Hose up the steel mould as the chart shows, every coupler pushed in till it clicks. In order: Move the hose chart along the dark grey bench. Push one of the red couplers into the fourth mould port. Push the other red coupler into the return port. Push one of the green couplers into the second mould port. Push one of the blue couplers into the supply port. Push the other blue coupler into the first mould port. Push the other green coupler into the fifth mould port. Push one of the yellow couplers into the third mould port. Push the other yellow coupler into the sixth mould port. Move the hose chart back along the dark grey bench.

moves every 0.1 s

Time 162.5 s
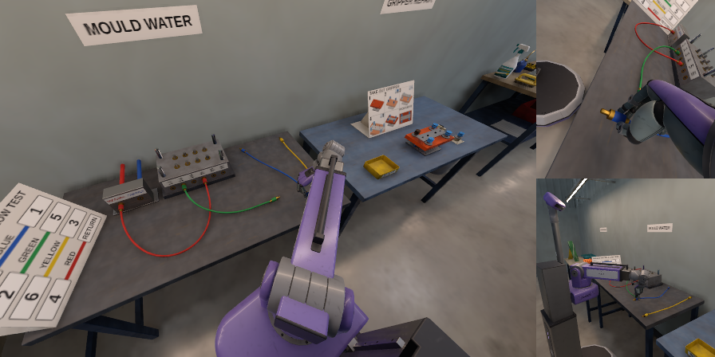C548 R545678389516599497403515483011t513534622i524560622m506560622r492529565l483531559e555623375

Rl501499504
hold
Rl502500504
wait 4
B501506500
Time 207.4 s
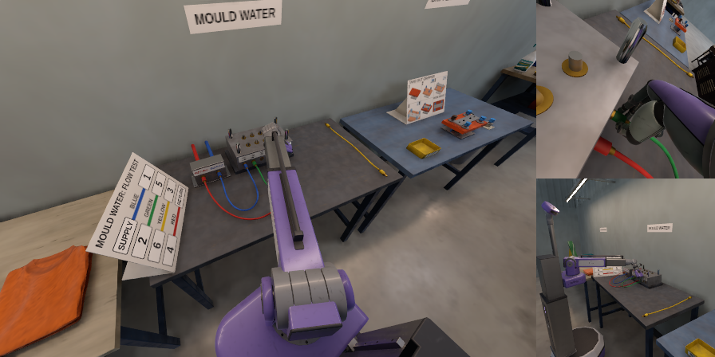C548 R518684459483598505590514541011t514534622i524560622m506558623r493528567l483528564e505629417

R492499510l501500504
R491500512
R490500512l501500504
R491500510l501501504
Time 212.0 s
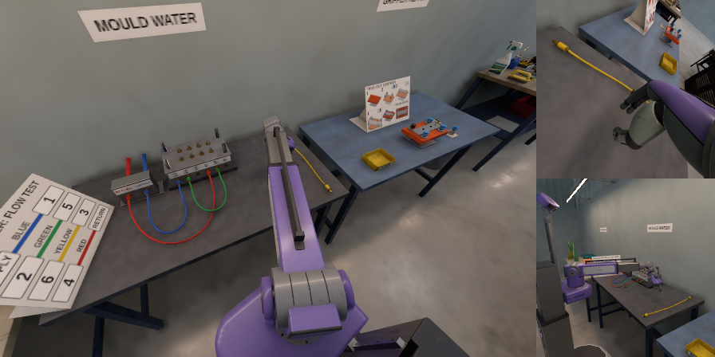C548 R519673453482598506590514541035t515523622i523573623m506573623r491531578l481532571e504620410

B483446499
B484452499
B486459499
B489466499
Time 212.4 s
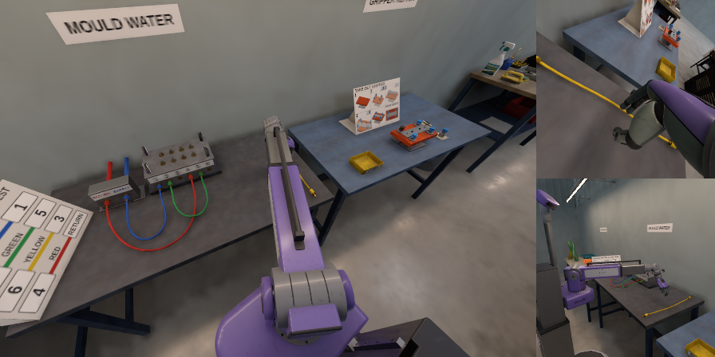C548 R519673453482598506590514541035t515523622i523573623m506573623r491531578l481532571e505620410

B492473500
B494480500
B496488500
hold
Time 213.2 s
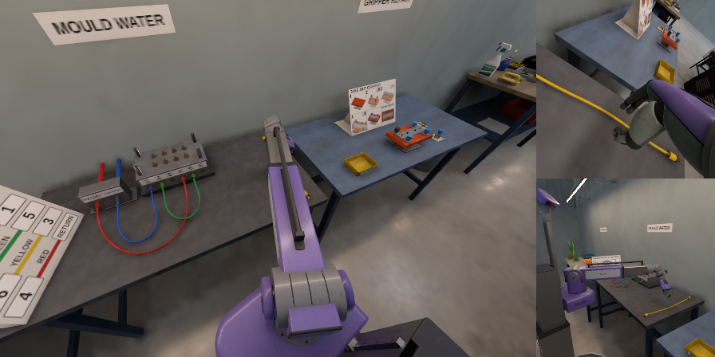C548 R519673453482598506590514541035t515523622i523573623m506573623r491531578l481532571e507620411

R500472498500499500500
R501472495500493500500
R504481491501485499500
R507492487501478499500
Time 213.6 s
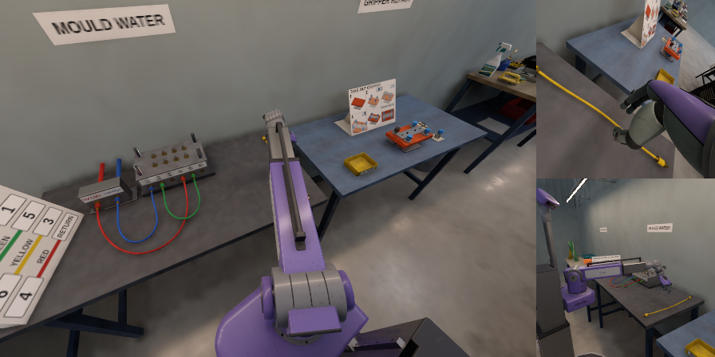C548 R520663451483598504583512554035t515523622i523573623m506573623r491531578l481532571e509612407

R509500485501473499500
R509505485501472499500
R511505484502471499500
R510505483502470499500
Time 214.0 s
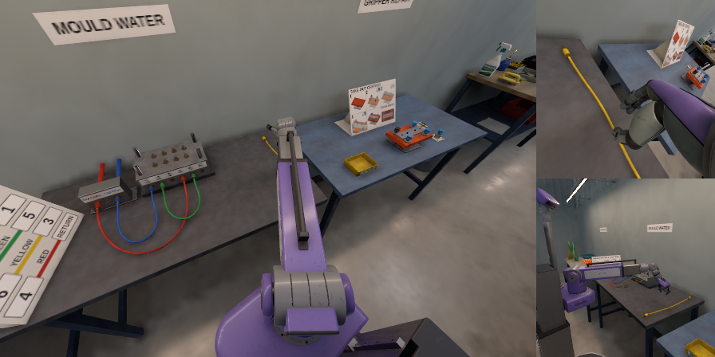C548 R524665445484599498554510583035t515523622i523573623m506573623r491531578l481532571e519613397

R510505483502470499500
R510505483501470500500
R509506483501470500500
R509506483502470500500
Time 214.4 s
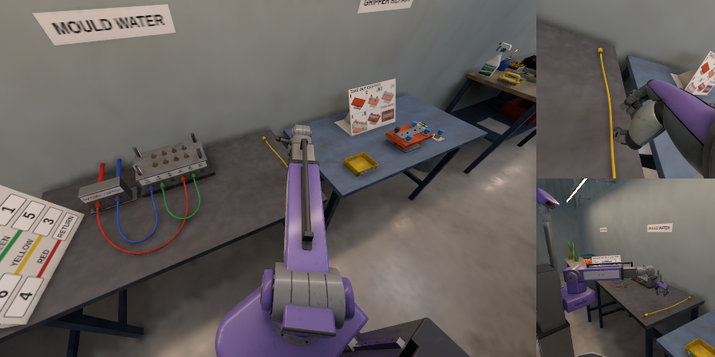C548 R528668438487599494513508599035t515523622i523573623m506573623r491531578l481532571e531616389

R509505483502471500500
R509504483501471501500
R508504483501470501500
R509505483501470501500
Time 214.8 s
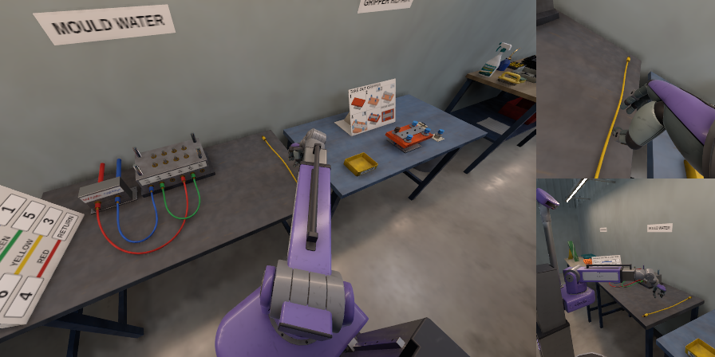C548 R532669431490599492471505595035t515523622i523573623m506573623r491531578l481532571e542618385

R510506483501470501500
R511506484501470501500
R510505484502469501500
R510505482504470500500
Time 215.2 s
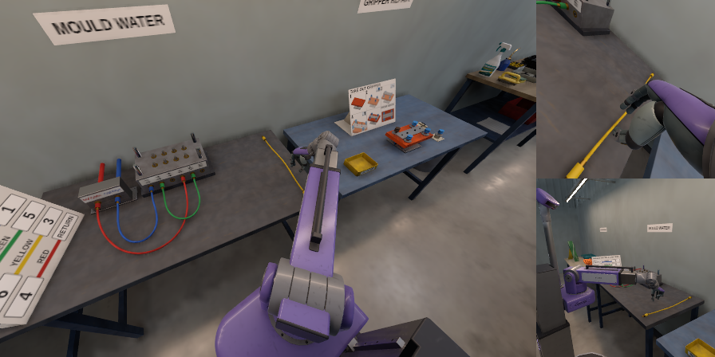C548 R536672425493599491433501574035t515523622i523573623m506573623r491531578l481532571e552621386

R511505480506471498500
R511506479506471497500
R511506480505471497500
R510506482502470497500
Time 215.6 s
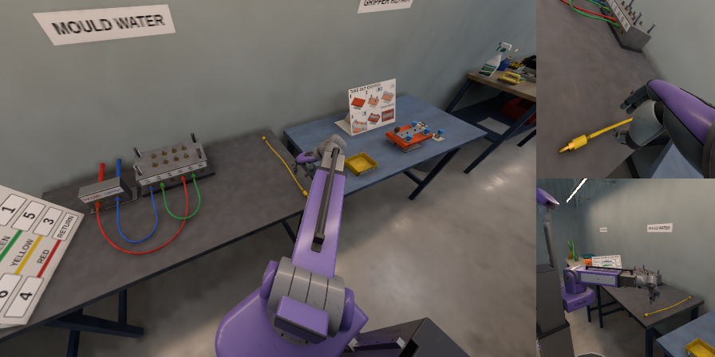C548 R540674418498600499411499545035t515523622i523573623m506573623r491531578l481532571e559623385

R509506483500470497500
R508506483499470498500
R508506482498470498500
R508506483498471497500
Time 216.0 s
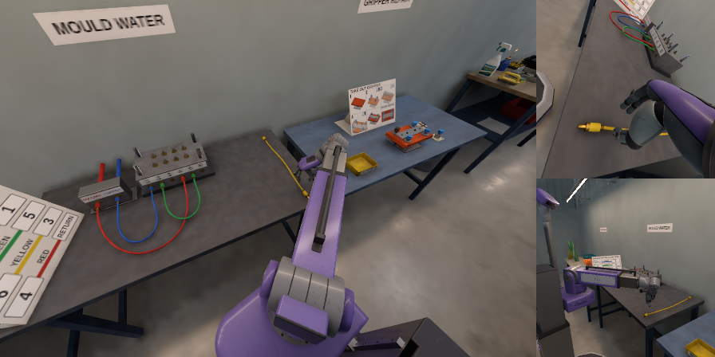C548 R543677410501600500400501504035t515523622i523573623m506573623r491531578l481532571e562625389

R508507484498472497500
R507510490494477500500
R505513496489483503500
R503517499489489503500
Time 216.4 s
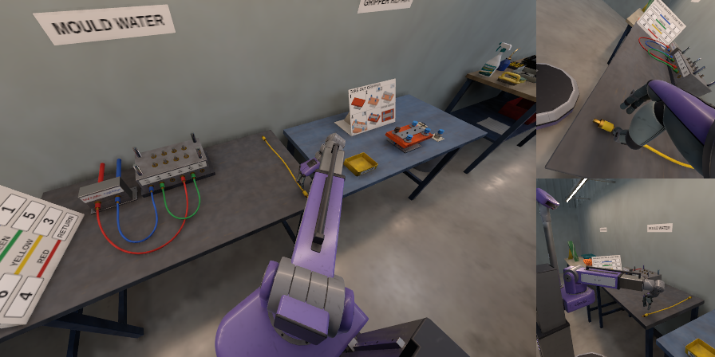C548 R546682406501600491405498468035t515523622i523573623m506573623r491531578l481532571e563629397

R502518499492494502500
R501511498
R500503499
hold
R499500500
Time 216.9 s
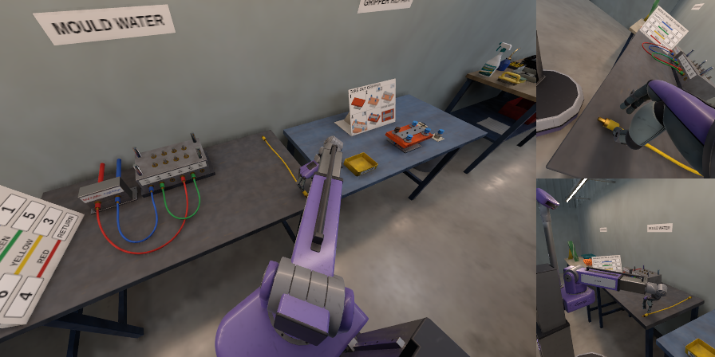C548 R547686405501599487406496466035t515523622i523573623m506573623r491531578l481532571e563634401

hold
hold
hold
R499513503500496500500
R499526506500492500500
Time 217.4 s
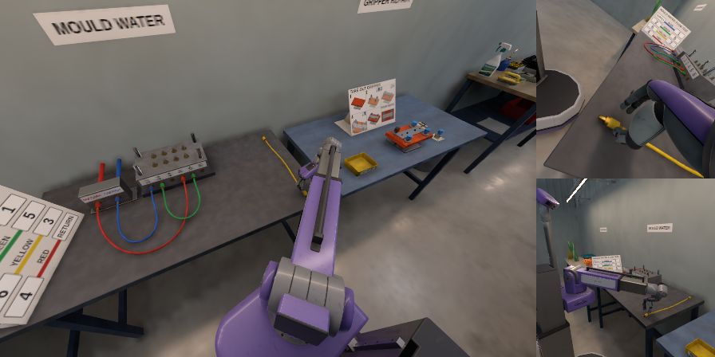C548 R546690406501599487408496462035t515523622i523573623m506573623r491531578l481532571e563636402

R499529504
R500523500500497500500
R500512498
hold
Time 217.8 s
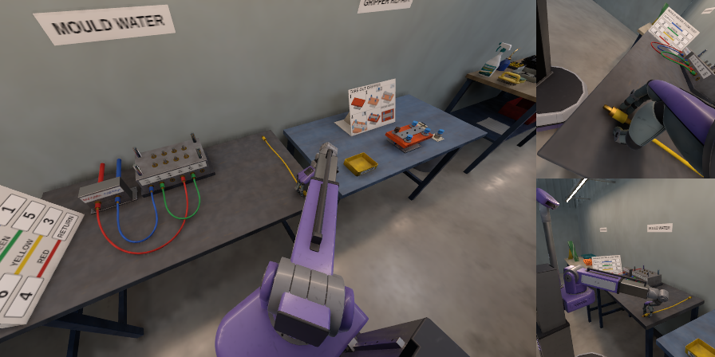C548 R546697407502599487409496458035t515523622i523573623m506573623r491531578l481532571e562644405

hold
Rt501502500i500499500m500497500
Rt500506500i500495500m500493500
Rt500509500i500492500m500490500
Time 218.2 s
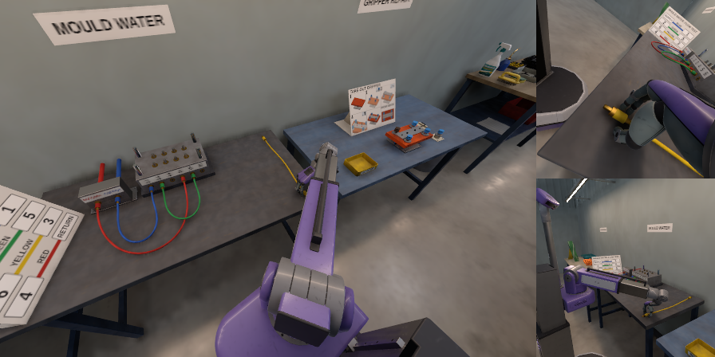C548 R546697407502599487409496458033t515523622i523571623m506570623r491531578l481532571e562644405

Rt500511500i500490500m500489500
R499503500t501512500i500490499m500495500
R499503500t500509500i500496500m500495500
Rt501500500i500501500m500499500
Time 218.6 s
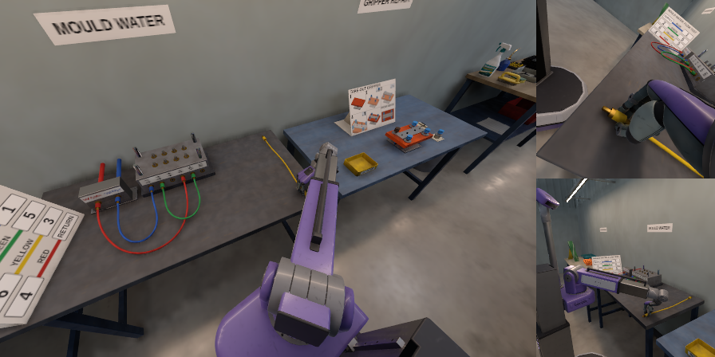C548 R546697407502599487409496458015t515532623i524563623m506562623r491531578l481532571e562644405

R499503500t501510496i499495499m500494498r500499498l501500498
Rt503521490i498488497m499488494r500499496l502499496
Rt504529486i498484495m499485493
Rt504528486m499485493r500499496l502500496
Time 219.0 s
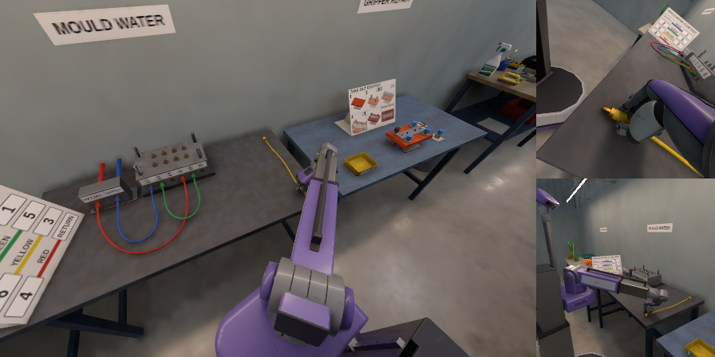C548 R546697407501599487409495458011t515535621i524562623m506560622r491530575l482531567e562644405

Ri498484495r500499496l502500496
Rr500499496l502500496
Rt504528486r500499496l501500496
Rr500499496l501499496
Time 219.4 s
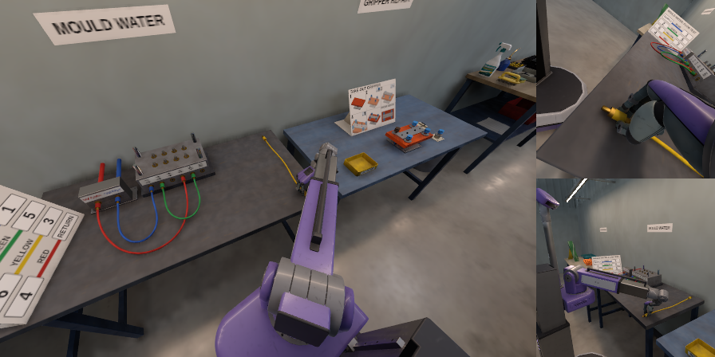C548 R546697407501599487409495458011t516535621i524562623m507560622r492529571l483531561e562644405

R500494499501501499500
R500481498502502498500i497483495m499485493r500499496l500500497
R495468496503504498500t503525488i497485495m499486494r500500496
R487461493505507496500t502520492i497488497m498489496r500500496l500500498
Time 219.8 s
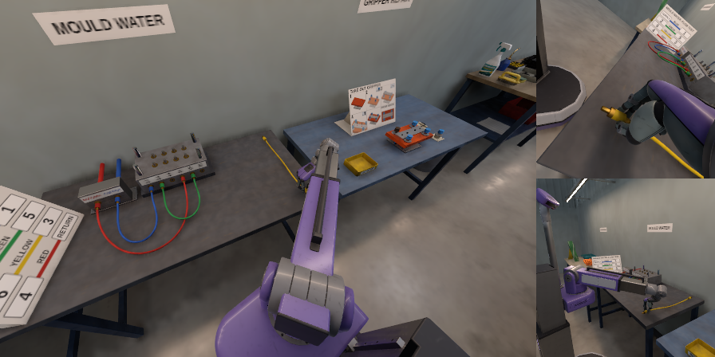C548 R545689406503599490408499462011t515535621i525561623m508560622r492528567l483531558e561637402

R473467487506512494500t502522491i497488497m498488496r500500496l501500499
R457478480506517493500t502520492
R449488481506519492500t502522491
R449491489506521492500t503524490i498488496m499488494
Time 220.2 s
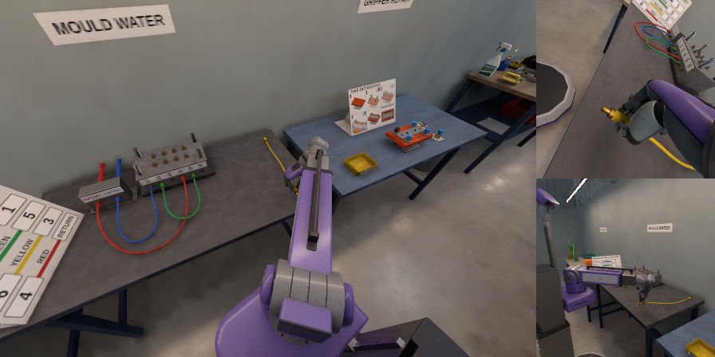C548 R528680399513599497402513486011t515533622i524560622m507558623r492528565l483531556e546626386

R447493498505522493500r500501498
R441494505503523493500
R436494507501523493500
R435494504498523495500t503527488i498486496m498487494l500500501
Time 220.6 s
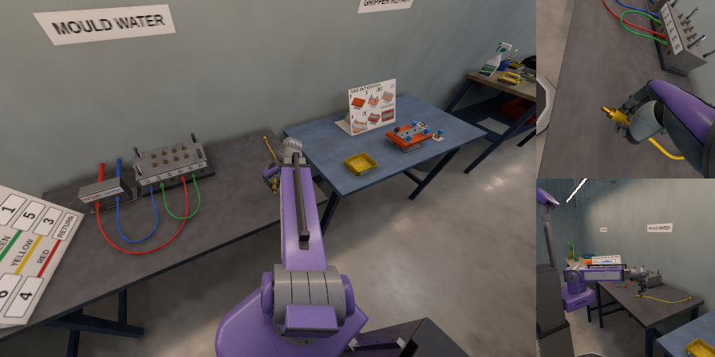C548 R507678400522597495404523514011t515533622i524561622m507558623r492529564l483531556e523622377

R435495498494523496500m498486494
R436497494491523496500
R440499491491523496500
R446498490494524497500t503525489i497487496m500487494
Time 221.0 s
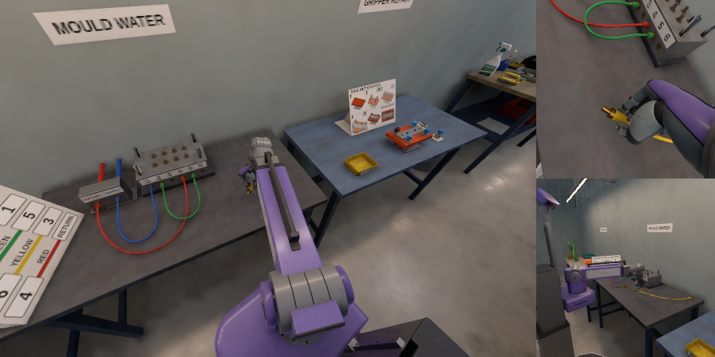C548 R478677397525593474418534545011t514533622i524560622m505558623r492529564l483531556e499620376

R452498490497525499500t503523491i497488497m500488495
R456498492499525501500t503521492i498489497m500489495
R458499492500524501500
R459500490501524501500t503520492i499490497m500490495
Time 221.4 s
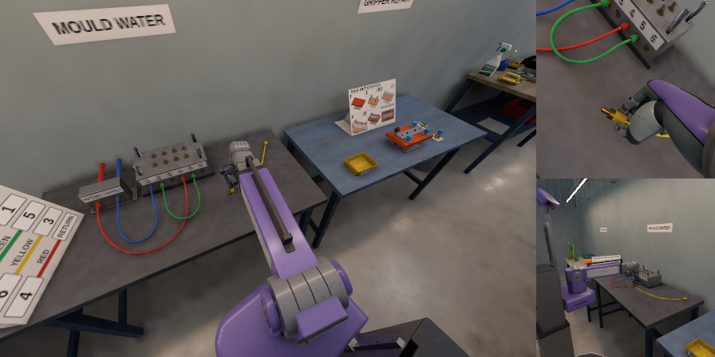C548 R459676393514593466439536571011t514532622i524559622m506558623r492529564l483531556e484619370

R461500489501524501500t503519493i498491498m500491496
R461499488501525502500t503518494i498492498
R461499488501525501500t502517494i498493498m499492496
R461500487501525501500
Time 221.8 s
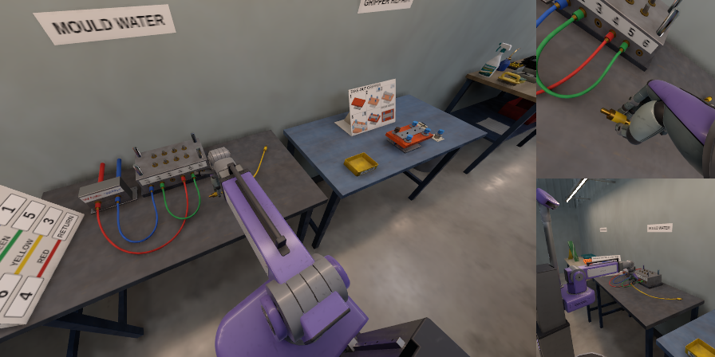C548 R442676388501593464467534588012t514532622i524559622m507558623r492529564l483531556e470619362

R461501485501525501500t502516495m499492497
R463500483501525501500t503517495
R465499482501524501500t503517494
R466498481501524501500
